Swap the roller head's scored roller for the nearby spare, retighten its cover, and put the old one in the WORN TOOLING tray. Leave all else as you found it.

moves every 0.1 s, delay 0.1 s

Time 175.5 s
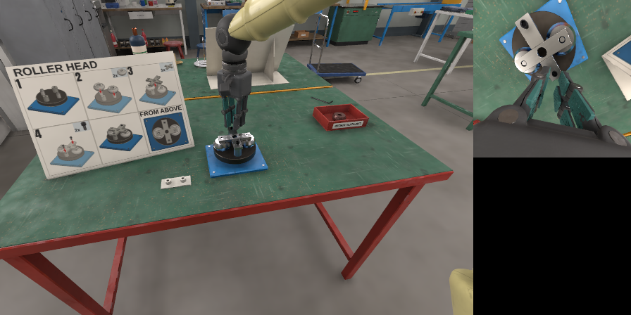C540 R500585395500600500418500557019e579480319

R496495493500454500500e525518513
R496500492500445500500e527523516
R495500490500443500500e525523516
R494500487500443500500e522523515
R495500487500443500500e520523514
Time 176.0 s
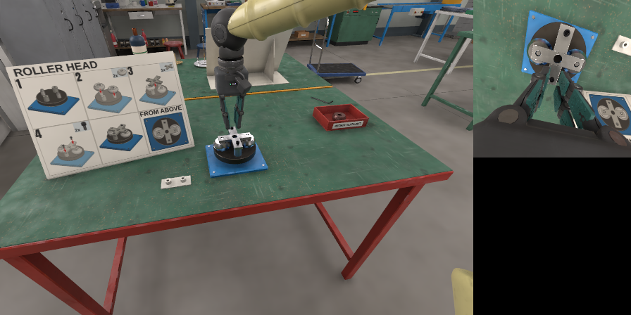C540 R497583390500600500404500471019e591488325

R496501485499443500500e520523512
R498500484499443500500e519522511
R499500483500443500500e519521510
R500500483500443500500e518521509
R501500483499443500500e517522509
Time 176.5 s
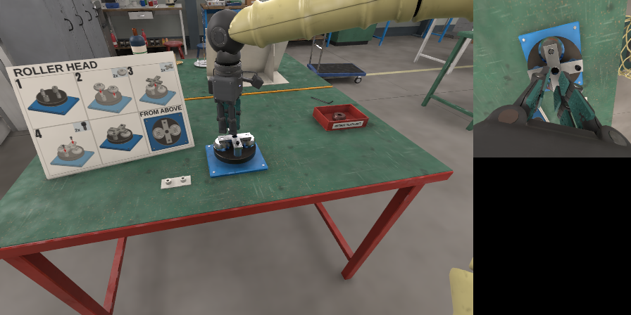C540 R496583382500600501481501402019e602500331

R503499484499443500500e517522508
R505499484500442500500e517521506
R506499484500443500500e517521505
R507500484499444500500e516521505
R507500486499445500500e515520505
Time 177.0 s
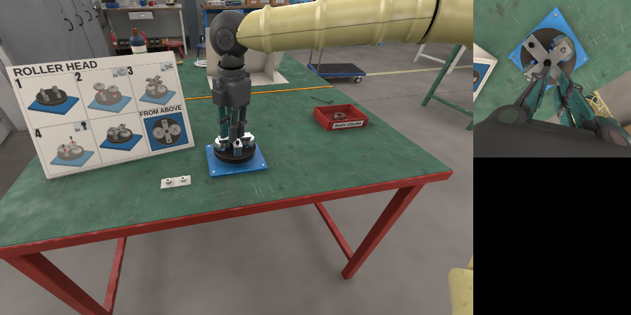C540 R499582373500600500578500437019e611511334

R508500487500445500500e514520504
R508500489500447500500e513519504
R505500494500465500500e508513503
R501500497499486500500
hold
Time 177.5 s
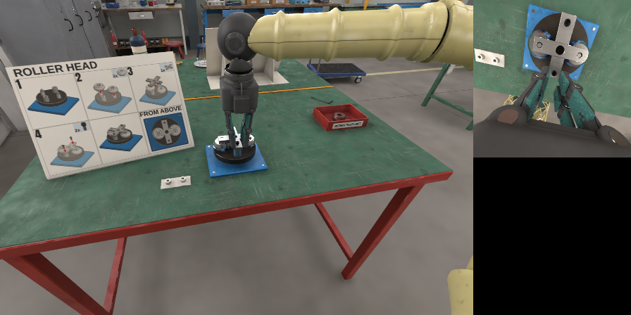C540 R502582368499600500599500516019e618521336

R500500500
hold
hold
R502502501500481500500
R505503502500462500500e504515505
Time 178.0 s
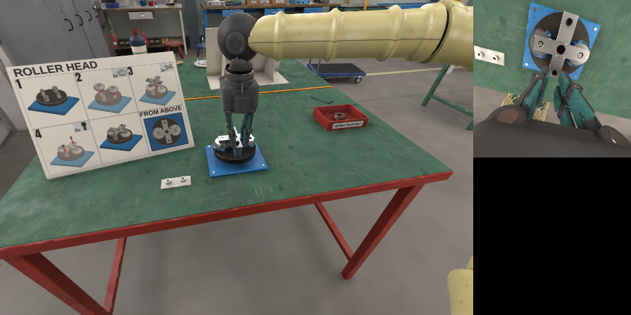C540 R502582368500600500598500520019e619522336

R506504502500456500500e506517505
R505503502501459500500e507516504
R502504501501474500500e503511504
R501507500
R500506500
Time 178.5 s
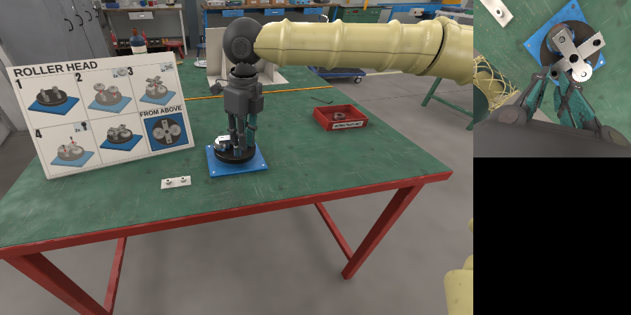C540 R505585369500600500566500575019e621529339

R500503500
R499501500
R499501500500500500481
hold
hold
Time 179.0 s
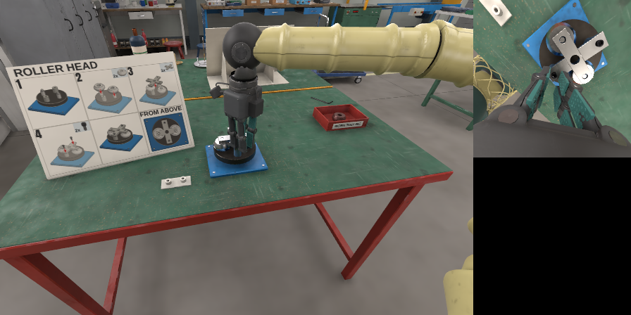C540 R505587369500600500567500575012e621530339

hold
R500499500500504500500
R498500498500521500500
R496500497500540500500e495488496
R495501497500550499500e493485496
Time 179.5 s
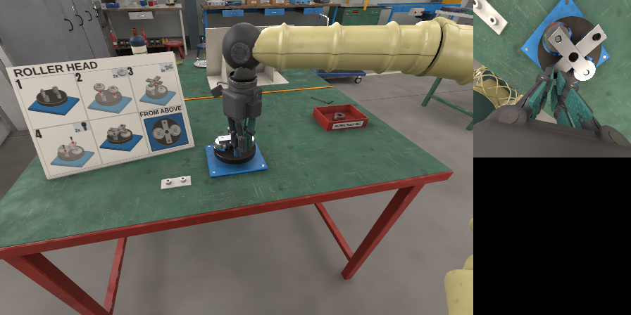C540 R504587368500600500581500559008e621529338

R494501498500552500500e492483496
R494501499500552500500e492482495
R493501501500553500500e490481495
R494501502500553500500e489480494
R494501503500552500500e490480494
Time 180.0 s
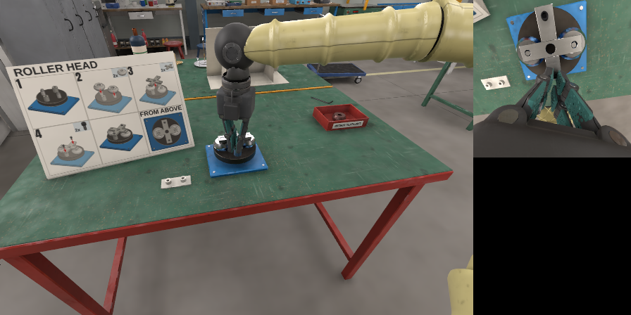C540 R501587368500600500593500464008e616519336

R495501505500553500500e490481493
R497502506500553500500e489480492
R498502507500554500500e490479491
R499502507500555500500e489479491
R500502507500555499500e489478489
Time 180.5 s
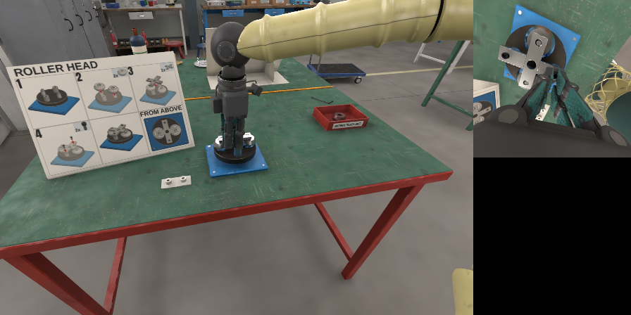C540 R498587371499600499519499402008e611508332

R502502507501555499500e488477488
R503502507501556499500e488476486
R505501507500558500500e487475484
R506501506500558499500e486474483
R507501504501557499500e485474481
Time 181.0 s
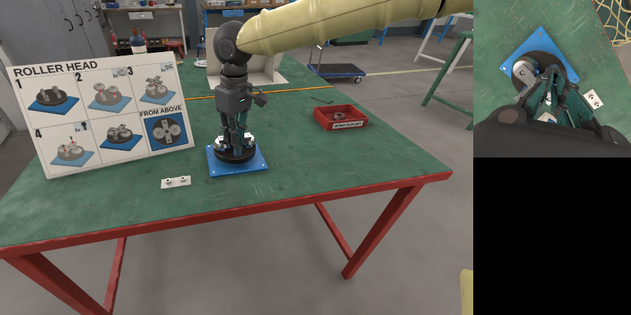C540 R499587374499600499423499437008e604496325

R508501503501558499500e483472479
R508501501500557499500e481471478
R508501500500557498500e477470476
R508501498500557498500e473470474
R507501497500557499500e470470472
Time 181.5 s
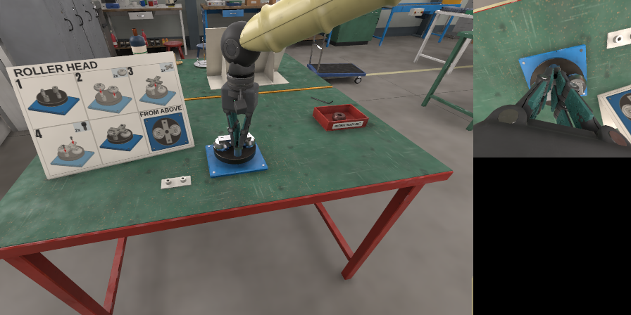C540 R503587375499600500408499540008e595481314

R506501495500557499500e466470471
R505501494500555498500e463472471
R503501496500535498500e473482481
R502501499500513499500e487493493
R501501500
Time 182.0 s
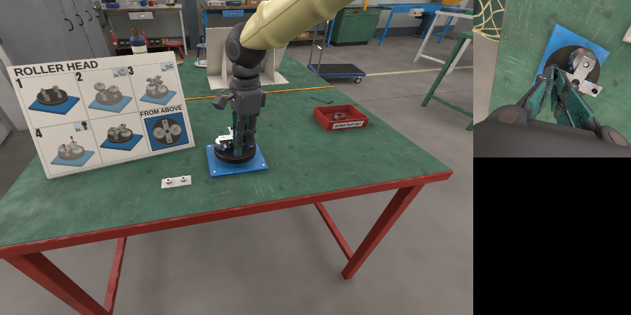C540 R506587372500600500471500596008e580467301

R501501500500500499500
hold
R501501500500500499514
R501501500500499500511
R500500500500499500500
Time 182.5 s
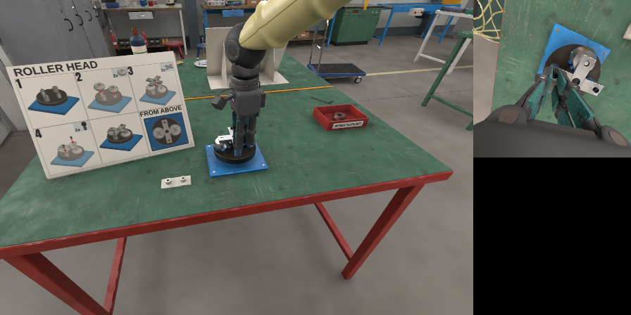C540 R506587372500600500472500596018e579467300

hold
R499501500500497499500
R498501502500478500500e515511513
R497501505500455500500e531523525
R496501507500445500500e534529530
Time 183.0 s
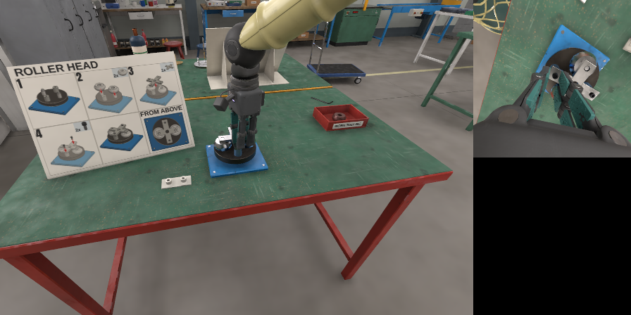C540 R505587373500600500450500587019e582468302

R494501505500442500500e531530530
R492501502500442500500e526530527
R493501501500443500500e522529525
R493501500500443500500e520529524
R493501498500443500500e517528522
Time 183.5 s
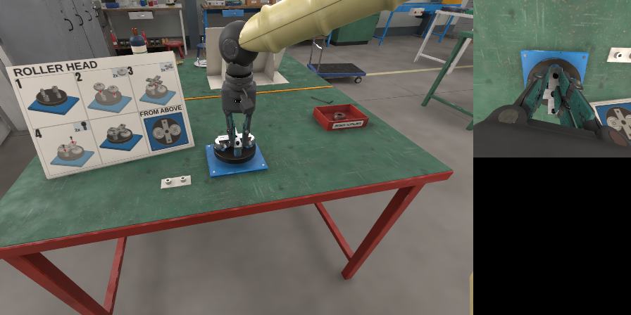C540 R502587375500600500400500496019e598484317

R493501497500443500500e515527520
R494501496500442500500e513527519
R496501494500442500500e513526517
R497501493500443500500e512525515
R498500493500443500500e512524514
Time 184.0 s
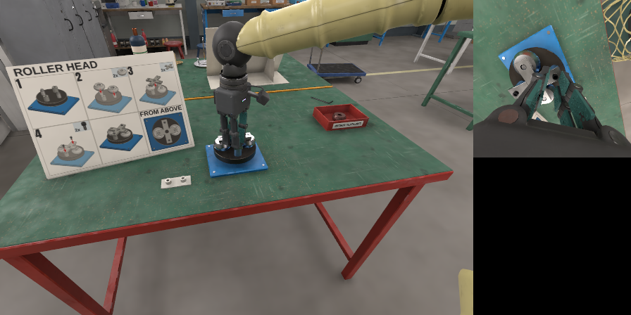C540 R499587373500600500457500410019e606498327

R500500493500445500500e511523512
R501501493500446500500e511522511
R501500493500446500500e510522510
R502500494500446500500e510521508
R504500495500447500500e510520507
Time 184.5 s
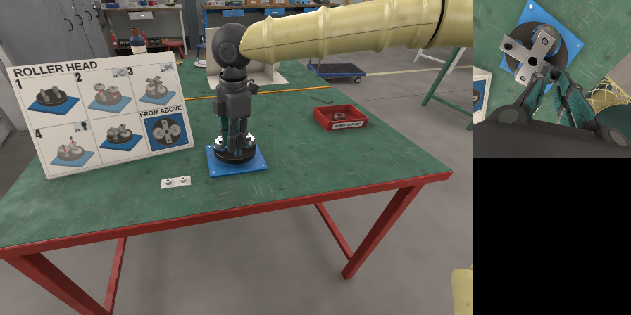C540 R499587369500600500557500418019e613511333

R506500496499448500500e511520507
R506500497500449500500e510520506
R506500498500449500500e509519505
R506500499500448500500e508520506
R506500501500448500500e507519506
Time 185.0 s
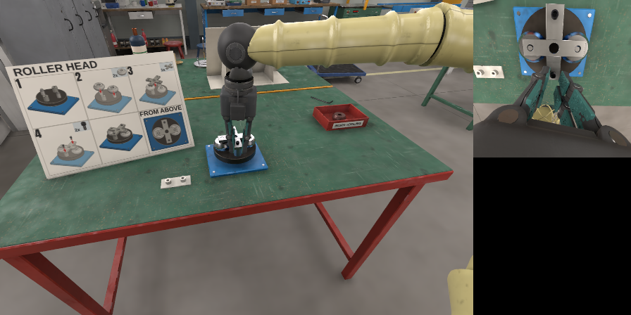C540 R503586368500600500600500503019e618522336

R506501503500449500500e506517505
R505500503500451500500e505517505
R503500502500467499500
hold
R499500499500498500500
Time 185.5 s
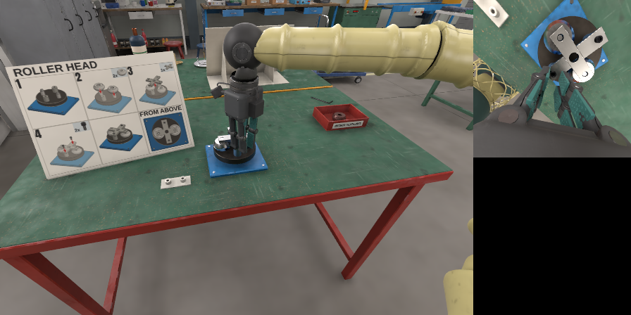C540 R505587369500600500569500573019e622531339

hold
R500500500500500500481
hold
hold
hold
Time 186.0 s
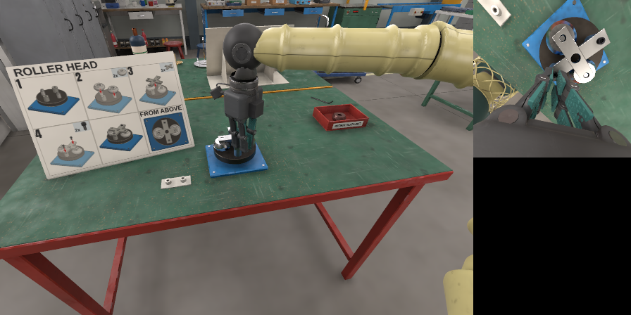C540 R505587368500600500568500573008e622531339

R501499501500502500500
R498499500500518500500
R495498498500537500500e496486496
R493498498500548500500e493483496
R493498499501552500500e492482495
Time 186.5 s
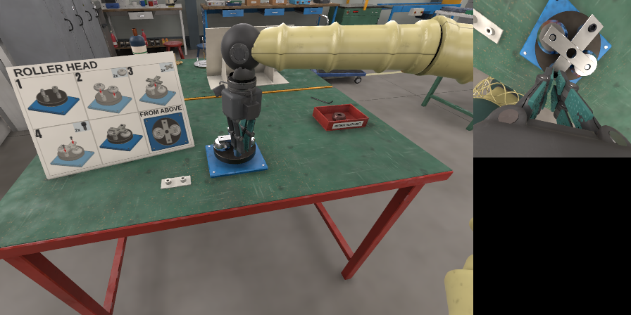C540 R504587368500600499590500544008e621528338

R493498501501553500500e491481495
R493498502501553500500e491480494
R494498504501554500500e490480494
R495498505501555500500e489479493
R496498506501555499500e489477492
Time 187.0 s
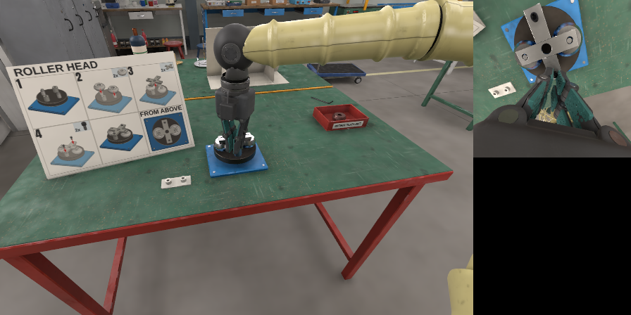C540 R500587368499600499586500449008e616518336

R497498507501556499500e488476491
R498498507501556499500e488476490
R500498507501556499500e488476489
R501498507500556499500e488476488
R502498507500557499500e487475486
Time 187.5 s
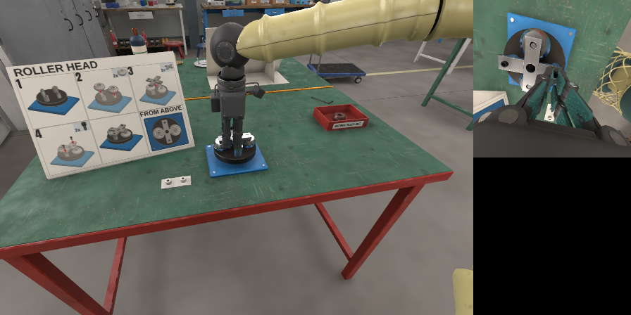C540 R498587371499600500500500400008e610507332

R504498507500558499500e487474485
R506498505500558499500e487474484
R507498504500558499500e486473482
R508499502499559499500e485473481
R508499501499560499500e484472479
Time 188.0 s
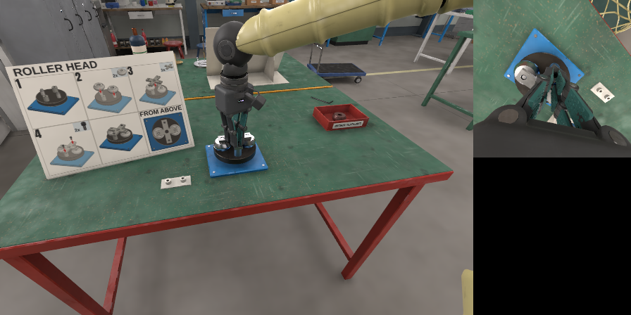C540 R500587375499600501412500453008e603493324

R508499499499559499500e481471477
R507498497500558500500e480470475
R506498495500558499500e476470474
R505499494499558499500e472470473
R504499493499558500500e469471471
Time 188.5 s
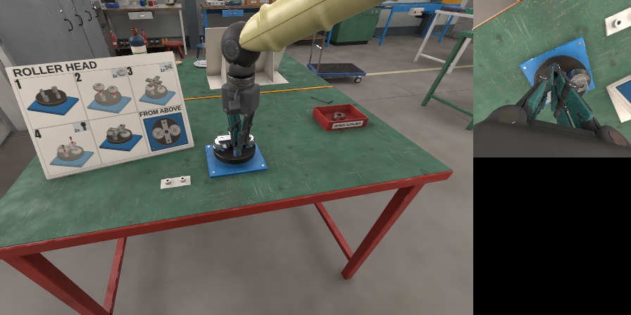C540 R504587374500600500418500557008e593478312

R503499492500557500500e465472471
R501499494500539500500
R499499497500516500500
hold
hold
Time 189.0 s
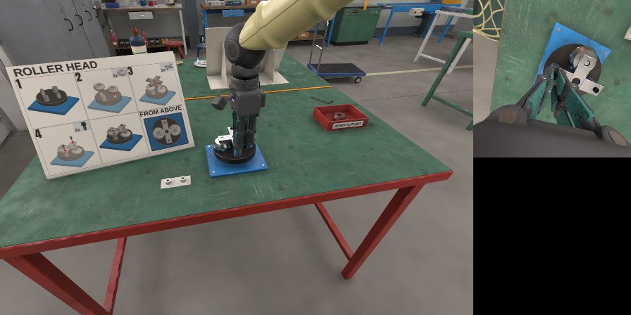C540 R506587372500600500471500596008e580467300

R498499499500501500514
R498499499500500500511
hold
hold
R499500501500492501500
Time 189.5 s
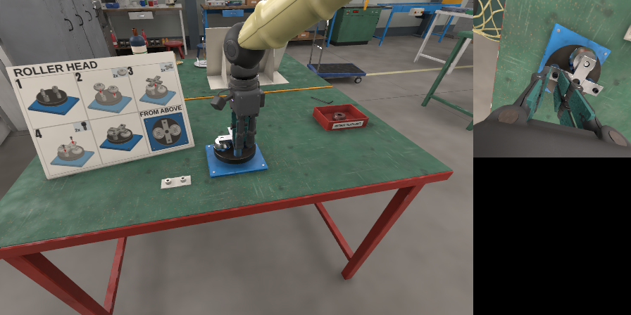C540 R505587372501600500471500596019e579467300

R498500503500469500500e523516517
R496500505500450500500
R495500506499444500500e532529529
R494500504499443500500e529530529
R493500503500443500500e525530526
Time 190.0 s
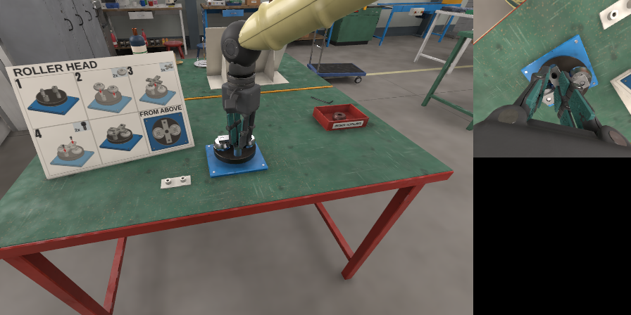C540 R503586374500600500413500550019e591476310

R493500502500443500500e522529524
R493500499500443500500e519528523
R493500497500443500500e516527521
R494500496500443500500e514526519
R494500495500442500500e513526517
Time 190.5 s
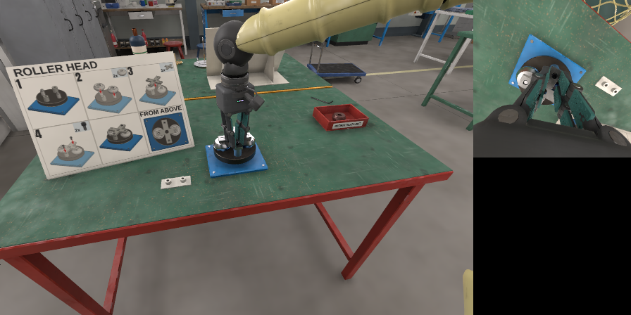C540 R500586374500600500415500447019e602492323

R495500494500443500500e512525516
R496500493499444500500e511523514
R497500492499444500500e510522513
R499501493500445500500e511522511
R501500493500445500500e511522510
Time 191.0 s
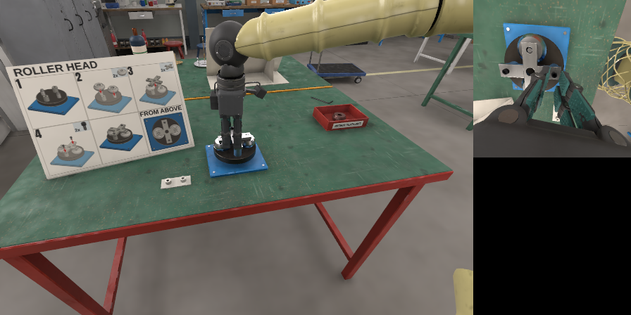C540 R498586371500600500507500400019e609505331

R503500494500445500500e512522509
R504500495500446500500e512521508
R505501495500446500500e511521507
R506501496499447500500e511520506
R506500497499447500500e510520506
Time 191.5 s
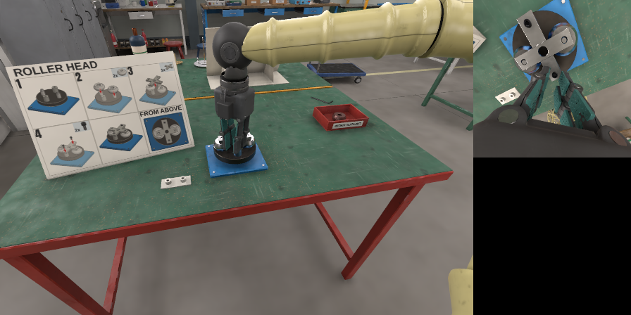C540 R500586368500600500589500455019e615516335

R506499499500448500500e509520506
R507500501500448500500e508519505
R506500502500448500500e507518505
R505500503500449500500e506517505
R504500503500458500500e504514504
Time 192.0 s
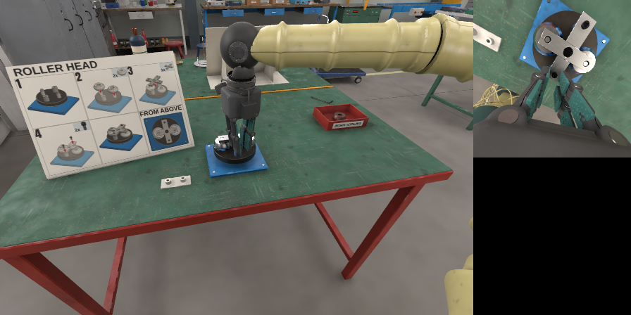C540 R504586368500600500587500550019e620527338

R502500502500478500500e502507502
R500499500500493500500
hold
hold
R500500500500501500481
